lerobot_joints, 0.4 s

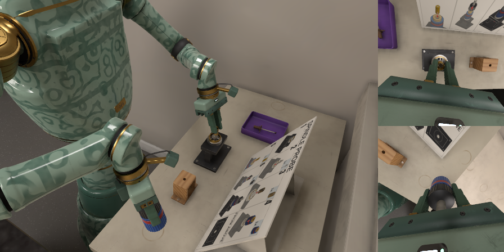R joints 58 65 -73 126 86 -98 -133, 394 -285 190, 25 -3 -97, 67 -72 20, 52. L joints 37 25 -52 109 70 -113 -107, 443 100 141, 31 -12 -94, -35 -94 1, 17. Torso joints 467. Base. Camera 587 -573 755, -25 70 -67, 94 35 1
{"right_j1.pos": 58.2, "right_j2.pos": 64.6, "right_j3.pos": -72.6, "right_j4.pos": 125.8, "right_j5.pos": 86.5, "right_j6.pos": -97.5, "right_j7.pos": -133.4, "right_grip.pos": 47, "left_j1.pos": 36.9, "left_j2.pos": 25.4, "left_j3.pos": -51.9, "left_j4.pos": 109.2, "left_j5.pos": 69.6, "left_j6.pos": -112.7, "left_j7.pos": -106.8, "left_grip.pos": 16, "t1.pos": 466.9, "forward.pos": 0.0, "left.pos": 0.0, "turn_left.pos": 0.0}

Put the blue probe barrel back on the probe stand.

{"right_j1.pos": 58.3, "right_j2.pos": 64.5, "right_j3.pos": -72.5, "right_j4.pos": 125.8, "right_j5.pos": 86.6, "right_j6.pos": -97.7, "right_j7.pos": -133.3, "right_grip.pos": 38, "left_j1.pos": 35.6, "left_j2.pos": 25.4, "left_j3.pos": -52.4, "left_j4.pos": 107.8, "left_j5.pos": 66.8, "left_j6.pos": -109.5, "left_j7.pos": -108.9, "left_grip.pos": 11, "t1.pos": 467.0, "forward.pos": 0.1, "left.pos": -0.1, "turn_left.pos": 0.0}
